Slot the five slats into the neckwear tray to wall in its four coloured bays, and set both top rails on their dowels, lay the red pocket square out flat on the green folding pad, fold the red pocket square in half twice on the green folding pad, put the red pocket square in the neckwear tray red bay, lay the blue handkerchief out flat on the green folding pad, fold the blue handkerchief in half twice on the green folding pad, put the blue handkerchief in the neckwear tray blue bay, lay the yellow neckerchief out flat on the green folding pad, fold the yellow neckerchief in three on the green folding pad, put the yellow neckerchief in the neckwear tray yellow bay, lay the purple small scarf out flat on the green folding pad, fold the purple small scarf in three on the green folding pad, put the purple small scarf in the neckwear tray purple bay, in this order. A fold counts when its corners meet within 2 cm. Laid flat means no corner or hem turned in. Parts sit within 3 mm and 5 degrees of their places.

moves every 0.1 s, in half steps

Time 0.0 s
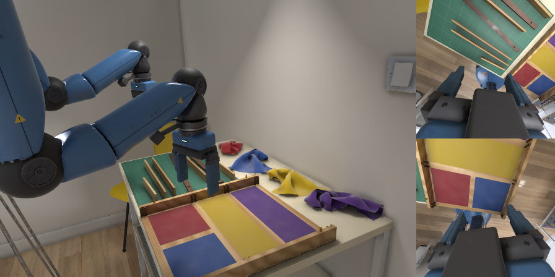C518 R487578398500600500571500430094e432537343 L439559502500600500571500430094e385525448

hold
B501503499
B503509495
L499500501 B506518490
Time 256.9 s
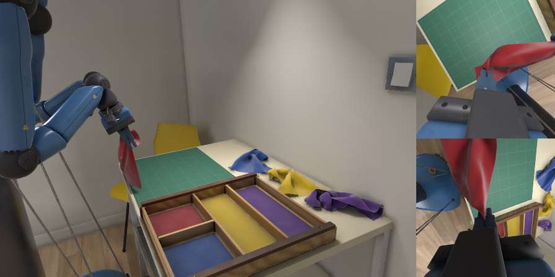C518 R428579481529594518586466537006e382555403 L412579518537593503475513404002e316552522

hold
hold
hold
hold
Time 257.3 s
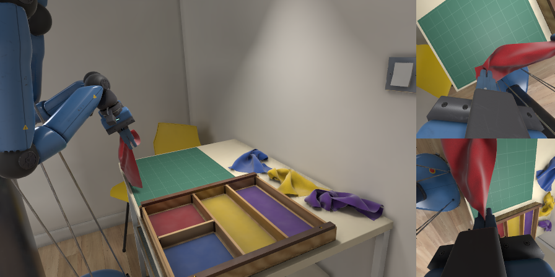C518 R428579481529594518586466537006e382555403 L412579518537593503475513404002e316552522

hold
hold
hold
hold
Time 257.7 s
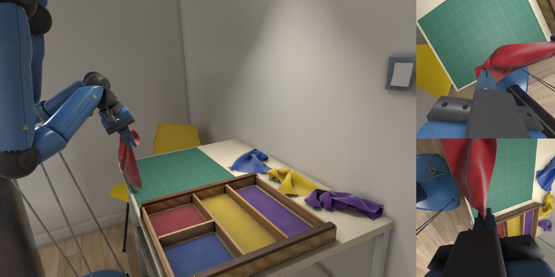C518 R428579481529594518586466537006e382555403 L412579518537593503475513404002e316552522

R506506503 L506506503
R513512504499500501500 L512514505499500501500
R520520508497500503500 L517520508497500503500
R526524510497502506500 L523522510497500506500
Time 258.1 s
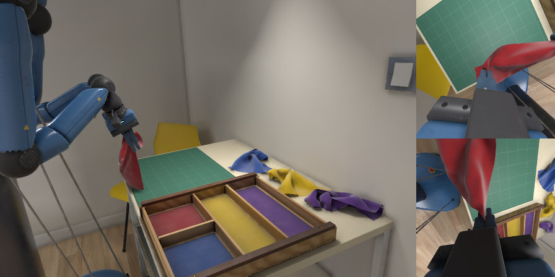C518 R431583482527595517587468538006e382556405 L415583520536593502475511404002e318553521

R532524513497502506500 L529524513497500506500
R535524515496500504500 L532524513497500506500
R536524517496500504500 L533522514497498506500
R538522515497500506500 L535522515497498506500
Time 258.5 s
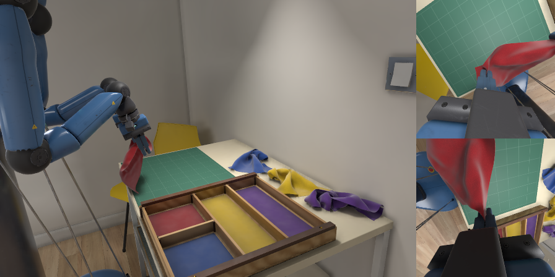C518 R439588485523596514589473538006e385557412 L422588523531595500475508404002e327556519

R538520515497500506500 L535522515
R538520518497500506500 L535520515497498503500
R536522517497500506500 L535520515497498506500
R536522517496500504500 L533522514497498506500
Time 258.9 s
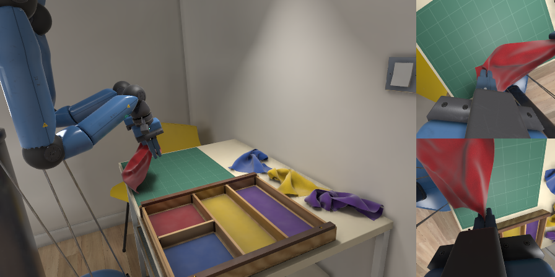C518 R447593489519597513590478538006e389558420 L429592525528596498475506403002e336557519

R538522515496500504500 L533522514497498506500
R538522515499500504500 L532522515497498506500
R535522515499500504500 L532522515497498506500
R535522515496500504500 L535522515497498506500
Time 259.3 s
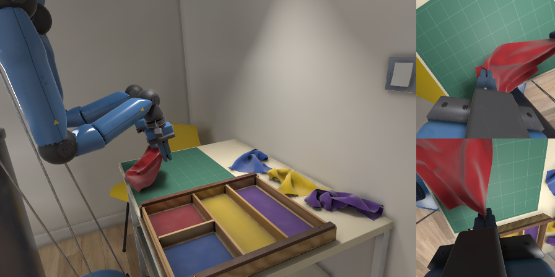C518 R456598492515598510590482539006e395557427 L438598529523597497477502403002e346558520

R535522515496500504500 L533520514497500506500
R536524517496500504500 L532522515497500506500
R536524517496500504500 L532524515497498506500
R536522517497500506500 L533522514499498504500
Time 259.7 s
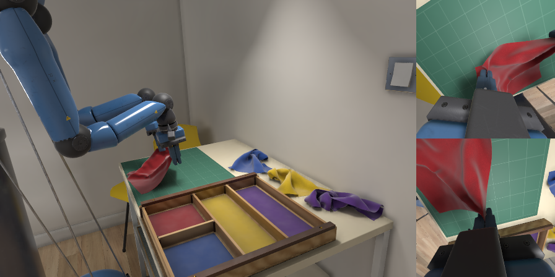C518 R464604496511599507591487540006e402556434 L445603533518598495478499403002e355557521

R535522515499500504500 L533522514499498504500
R535522515497500503500 L532522515497498506500
R535522515496500504500 L530522514497498506500
R538522515497500506500 L533522514497498506500
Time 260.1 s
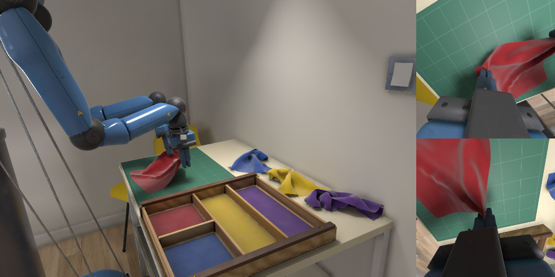C518 R472609500507600505591492540006e410554440 L452609536514599493479496402002e365556523

R538524515497500506500 L533522514497498506500
R535524515497500503500 L532522515499498504500
R535522515497500503500 L532522515500498506500
R536522514497500503500 L532522515502498504500
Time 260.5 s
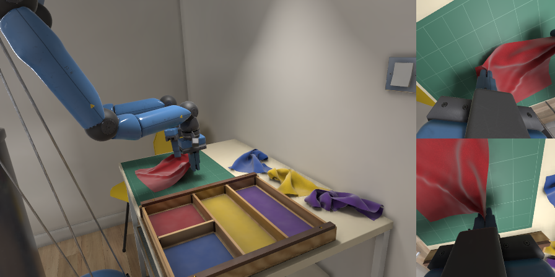C518 R480615503503600502592496540006e418549447 L460614539510599493481495402002e375553526

R538522515 L532522515502498504500
R539522517499500501500 L532522515503498506500
R538520518 L535520515503498506500
R536520517499500501500 L532522515503498506500
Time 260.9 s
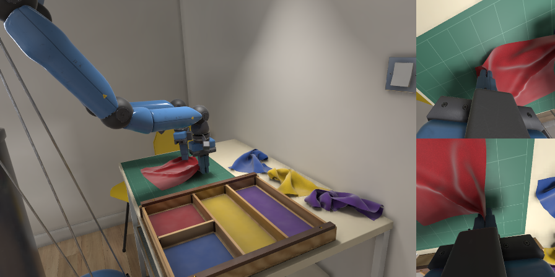C518 R488619506502600501592498540006e428543454 L466618542506600494482495402002e385548528

R532518513499500501500 L528520514502498504500
R527514511499500501500 L525516512502498504500
R520512510499500501500 L519510509
R513506506 L512506505
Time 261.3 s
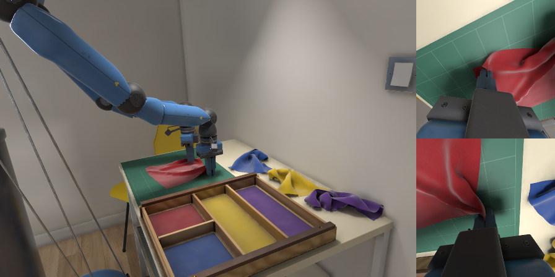C518 R494623509500600500592500540006e437534461 L472622545503600495483496401002e395543531

R506502503
L500500500
L500498500
hold
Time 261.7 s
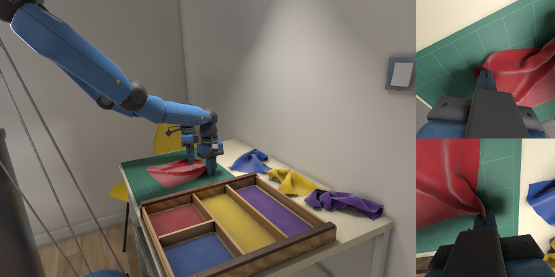C518 R495623509501600500592500540006e439532462 L472623545503600495483496401002e396542531

hold
hold
hold
R501500501500496500500 L500500500500498503500
R501498501501490501500
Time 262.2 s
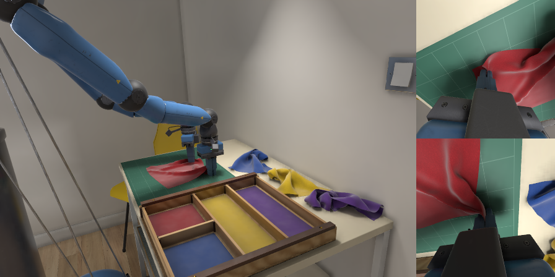C518 R495624509500600500591500541006e439532462 L472623545502600496484496401002e396542531

R503498503501482501500 L500500500
R503500503500478500500 L499502501501498501500
R503498503500476500500 L499502501
R503498503499474501500 L499502501501498501500
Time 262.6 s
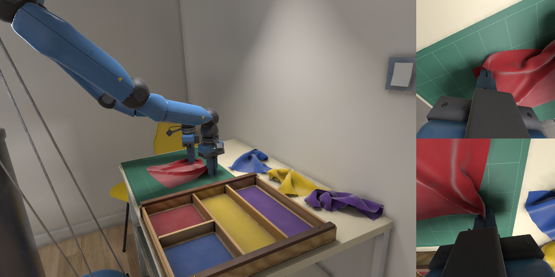C518 R495623510500600500585500553006e440530463 L473623545501600496485497401002e397541531

R506498503500474500500 L499502501501496501500
R506498503500472500500
R504500501500472500500 L500500500501498501500
R504496504500474500500 L501500501501498501500
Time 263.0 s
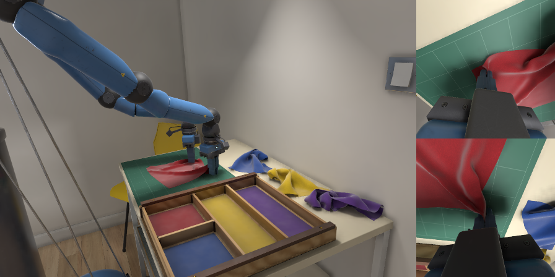C518 R497623511500600500570500571006e443526465 L472624546500600497487497401002e398541531

R503498503500478500500 L501500501501498501500
R503500503500480500500 L500500500501498501500
R503500503500484500500 L500500500
R501498501500490500500 L500500500500498500500
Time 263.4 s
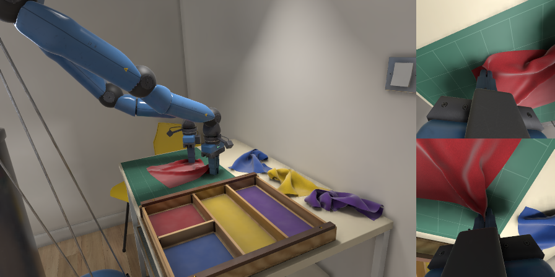C518 R497623511499600500558500581006e446522468 L473624546500600498489498401002e398540531

hold
hold
hold
L500500500
L500502500
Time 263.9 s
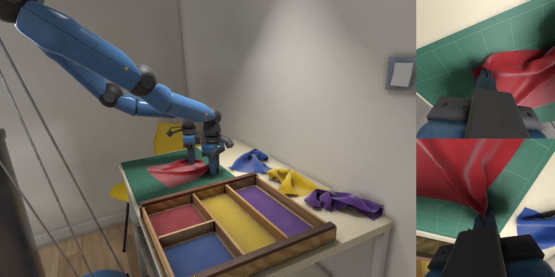C518 R497623511499600500557500582006e446522468 L473624546500600498489498401002e399540531

L500504500
hold
L500502500
hold
L499502501500500500507
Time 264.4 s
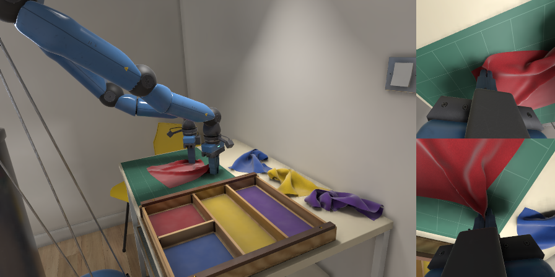C518 R497623511499600500557500582006e446522468 L473624546500600498489498401002e399540531

L499502507
L499502510499500501512
L501502511
L501502511500500500511
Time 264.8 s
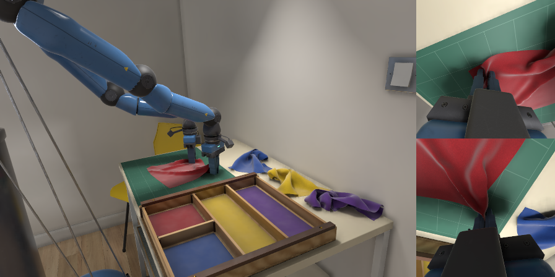C518 R497623511499600500557500582006e446522468 L473624547499600498489497401014e400539532

L499502510
L499502510500500500507
L501502511
L501502511500500500506
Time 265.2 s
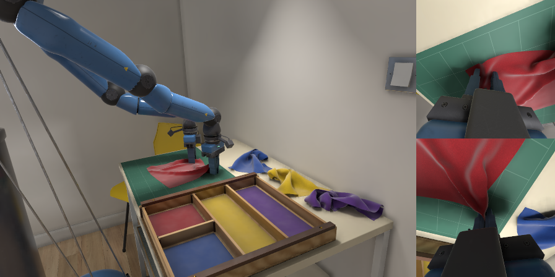C518 R497623511499600500557500582006e446522468 L473624549499600498489498401027e400539533

L501502511
L501502511500500500507
L499502510
L499502510500500500506
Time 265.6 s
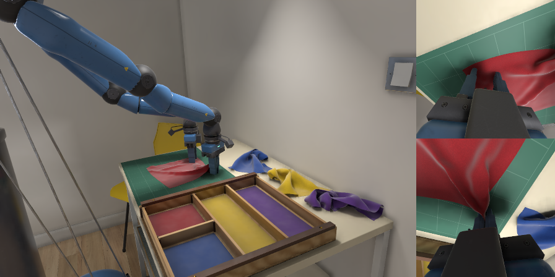C518 R497623511499600500557500582006e446522468 L473624552500600498489498401040e401538534

L501502511
L499500510
L499498504
hold
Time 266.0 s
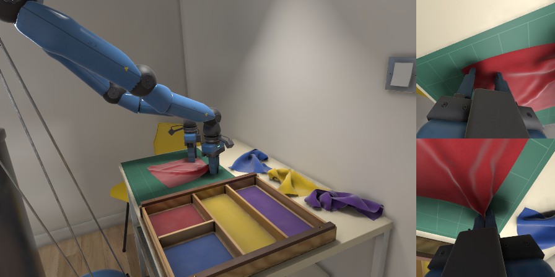C518 R497623511499600500557500582006e446522468 L473624553500600498489498401046e401538535

L500500500
hold
hold
R500500500500498500516
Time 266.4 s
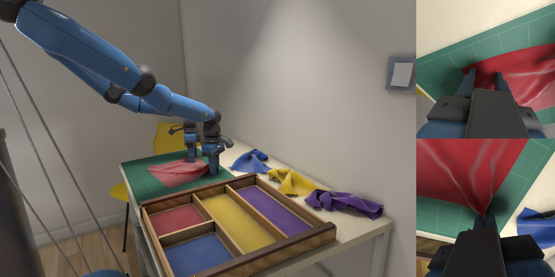C518 R497623511499600500557500582006e446522468 L473624553500600498489498401046e401537535

hold
R500498500500500500500
hold
hold
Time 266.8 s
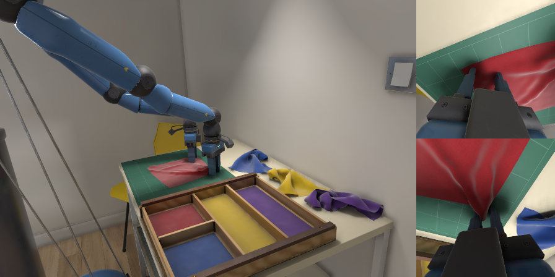C518 R497623511499600500557500582022e445522468 L473624553500600498489498401046e401537535

hold
R500500500
hold
hold
hold
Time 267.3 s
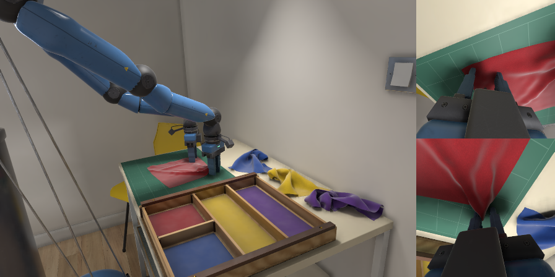C518 R498623511499600500557500582022e446522468 L473624553500600498489498401046e401537535

R507498504503500494500 L499496499
R513494506505500488500 L499490499
R519490509508502485500 L500482500503500500500
R523484510509502484500 L500476500
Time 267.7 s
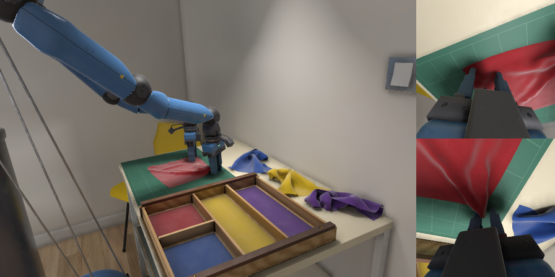C518 R500622513507600504557493582022e441529464 L473622553500600499489499401046e400538534

R523478510509506484500 L500474500
R520474510508512488500 L499474501501502499500
R515470508505516494500 L499472501
R507466504503520500500 L499474501501502501500
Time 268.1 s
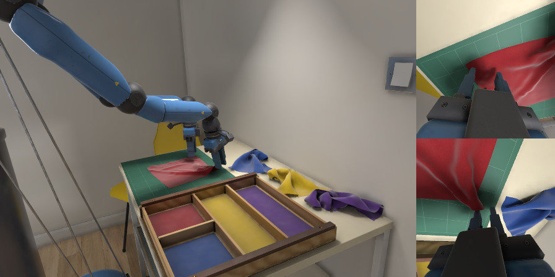C518 R505616515516598508562484577022e437534461 L473616553500600500488500401046e397541533

R500468503502524504500 L500472503501504501500
R493470502500526506500 L500472503500504500500
R487472502499526507500 L499472504500504500500
R486474501499526510500 L497472503500504500500
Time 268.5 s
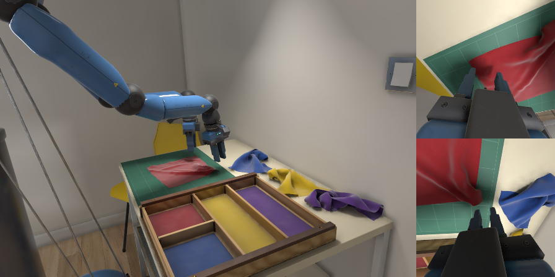C518 R504609515513599506576486563022e436534461 L473610554500600500485500401046e397541533

R486474501499526510500 L497474503500504500500
R486472501499526507500 L497476503500506500500
R489476501499522507500 L499478501
R490482499499520507500 L499480501500504500500
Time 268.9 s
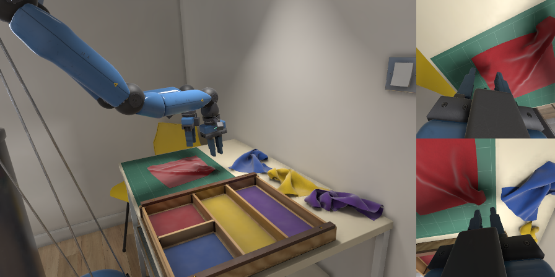C518 R501604515508600504587491549022e436534461 L473605555500600500482500402046e396542533

R493486499499516507500 L499484501
R494488500499510504500 L500488500
hold
hold
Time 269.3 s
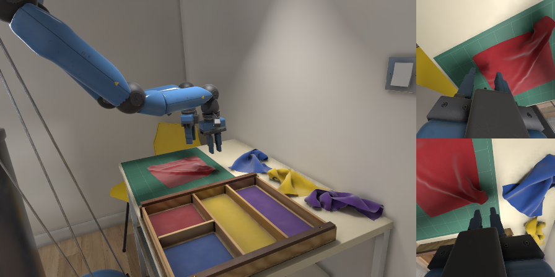C518 R499602515505600502591495540022e437534462 L473602555500600500481500402046e396542533

hold
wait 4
R500504500 L500504500
R500516500e500518500 L500516500e501518501
R500532500e500536500 L499532501e501536501
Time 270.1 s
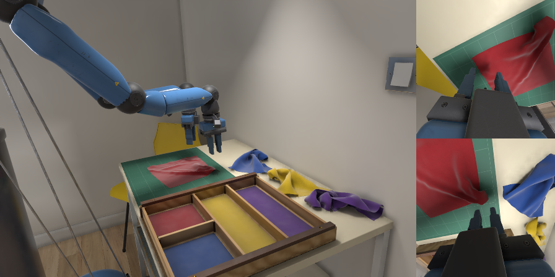C518 R500603515505600502591495540022e437535462 L473604555500600500481500402046e396543533

R500544500e500544500 L499544501e500544500
R501544501e500542500 L500546500e500542500
R500538500e500542500 L500538500e500540500
R499524499e499534499 L499524499e500532500
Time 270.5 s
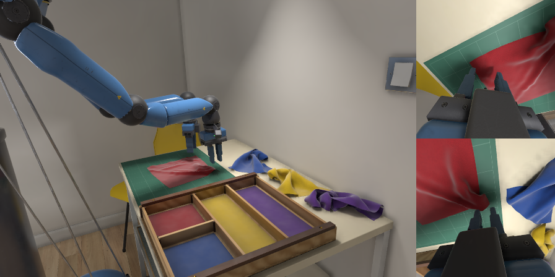C518 R500613515505600502591495540022e437544462 L473614555500600500481500402046e396553534

L499508499500502500500
hold
L500498500500500500500
hold
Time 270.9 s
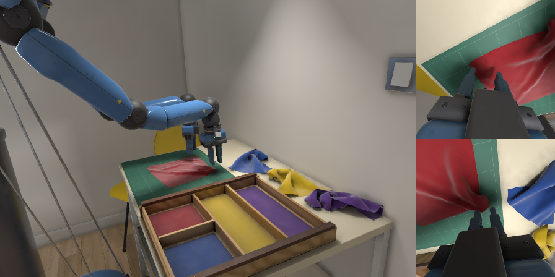C518 R499614515505600502591495540022e437546462 L473615555500600500480500402046e396554534

hold
R500504503500506500478 L500504500
R502506504503514500500 L500508500
R500508506504520498500 L500510497
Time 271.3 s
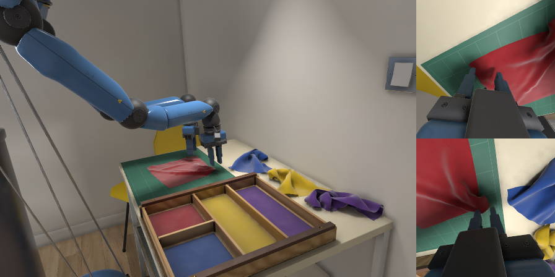C518 R500615516505600503593494535022e437546462 L473616555500600500480500402046e396554534

R500510506503524497500 L500512497
R502514507503528497500 L500514497497500500500
R505516507503530497500 L499516499
R503518506504530498500 L499518499
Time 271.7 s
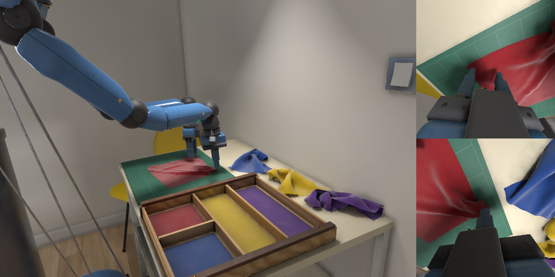C518 R500618517508600503599492515000e437545463 L473619555500600499480499402046e396554534

R503520503504530498500 L499516499
R501520501504528498500 L500514497
R500516500503524500500 L500510497
R500512500503516500500 L500508500497500500500
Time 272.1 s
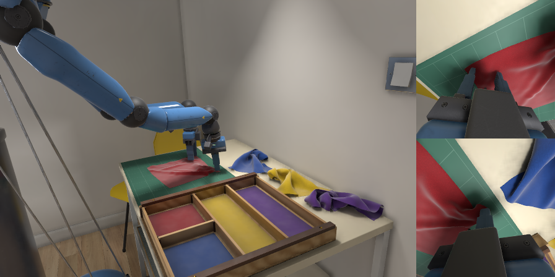C518 R501622517509600504599491494000e437545463 L473622554500600499480499402046e396554534

R501506501501512499500 L500506500
hold
R499500501 L500500500
hold
